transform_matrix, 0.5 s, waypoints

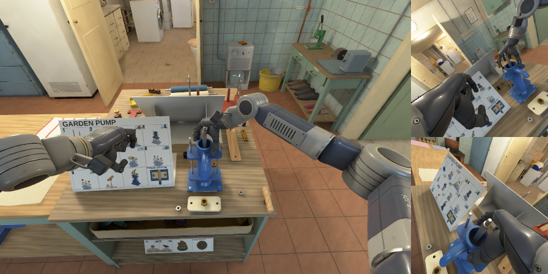R 596 4 230, -19 24 -95, 78 62 0, 75, tips 15 2 125, 24 91 126, 6 92 126, -10 40 66, -21 39 60. L 456 204 329, 26 -17 -95, -93 23 -29, 20, tips 17 -23 106, 17 -72 108, 6 -43 74, -10 -40 66, -21 -39 60. Base. Head 0 43. Camera 117 1 715, 73 0 -68, 0 -100 0
right matrix: -0.592 0.783 -0.189 0.596 0.746 0.622 0.241 0.004 0.306 0.001 -0.952 0.230; gripper: 0.075; thumb: 0.015 0.002 0.125; index: 0.024 0.091 0.126; middle: 0.006 0.092 0.126; ring: -0.010 0.040 0.066; little: -0.021 0.039 0.060
left matrix: -0.268 -0.928 0.259 0.456 -0.958 0.228 -0.174 0.204 0.102 -0.295 -0.950 0.329; gripper: 0.020; thumb: 0.017 -0.023 0.106; index: 0.017 -0.072 0.108; middle: 0.006 -0.043 0.074; ring: -0.010 -0.040 0.066; little: -0.021 -0.039 0.060
base: 0.000 0.000 0.000
head: 0.001 0.750

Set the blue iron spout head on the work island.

right matrix: -0.592 0.784 -0.189 0.596 0.746 0.621 0.241 0.004 0.307 0.002 -0.952 0.231; gripper: 0.062; thumb: 0.015 0.007 0.125; index: 0.024 0.084 0.126; middle: 0.006 0.082 0.126
left matrix: -0.268 -0.928 0.259 0.456 -0.958 0.228 -0.174 0.204 0.103 -0.295 -0.950 0.329; thumb: 0.017 -0.022 0.106; index: 0.017 -0.071 0.108
